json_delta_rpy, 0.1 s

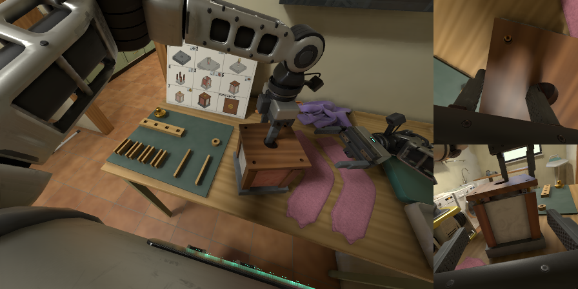R 437 -236 142, -28 96 -1, 96 28 0, 110. L 428 -52 168, 0 0 -100, -96 -29 0, 54. Base. Head 14 52. Camera 113 18 474, 60 15 -79, 24 -97 0

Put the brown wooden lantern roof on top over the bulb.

{"left": {"position": {"x": 0.1, "y": 0.0, "z": -1.2}, "grip": 0.40}}
